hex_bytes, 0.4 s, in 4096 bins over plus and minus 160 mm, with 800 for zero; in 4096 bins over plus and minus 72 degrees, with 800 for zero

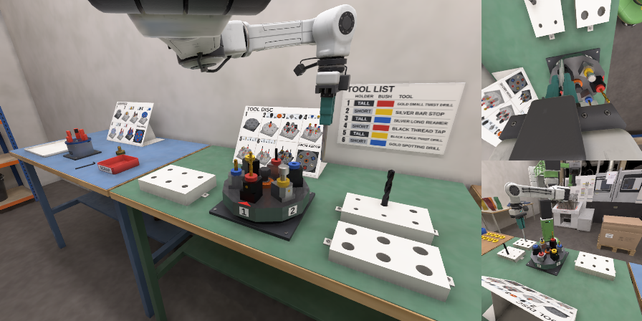R 230 124 608, 0 100 0, -52 0 -85, 11. Base. Camera 415, -1 36 93, 100 4 0

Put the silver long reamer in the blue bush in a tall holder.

46481384C800800800FFC800800800
